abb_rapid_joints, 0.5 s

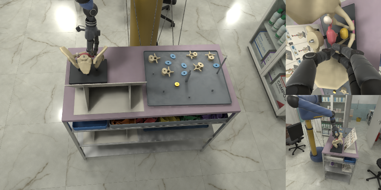R joints 89 133 -113 130 -57 -26 -49, 180 -758 1054, 18 -23 -96, -59 75 -29, 0, tips 0 -5 175, 15 5 176, -15 5 177. Torso joints 948. Base. Camera 1033 -1203 2159, -34 38 -86, 66 75 6
MoveAbsJ [88.8,133.2,-113.2,129.6,-57.1,-26.4,-49.3], vmax, fine, tool0;
g_MoveTo 0.0;
Set_thumb [0.0,-5.5,175.1];
Set_index [15.2,5.0,176.4];
Set_middle [-15.2,5.0,177.1];
Set_torso [947.5];
Set_base [0.0,0.0,0.0];

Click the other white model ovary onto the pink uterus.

MoveAbsJ [87.9,133.4,-111.5,130.2,-57.8,-25.6,-48.6], vmax, fine, tool0;
Set_thumb [0.0,-3.9,174.4];
Set_index [15.2,4.5,176.3];
Set_middle [-15.2,2.5,176.1];
